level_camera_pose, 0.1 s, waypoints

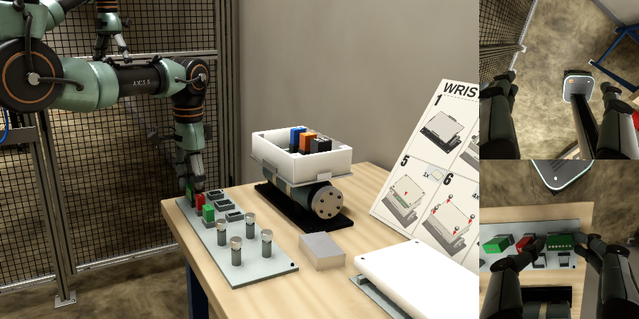R -104 346 778, 0 100 0, -40 0 92, 46, tips 0 -32 146, 12 32 147, -12 31 146. L -385 142 1247, 0 100 0, 80 0 -61, 126, tips 0 75 145, 12 -74 147, -12 -74 147. Base. Camera 384, 0 34 94, 100 1 0
R474587445500600500460500592046t500500500i500500500m500500500 L404535562500600500580500439126t500500500i500500500m500500500 B500500500

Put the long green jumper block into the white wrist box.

R474586445500600500460500592020t500513500i500488500m500488500 L404535562500600500579500439126
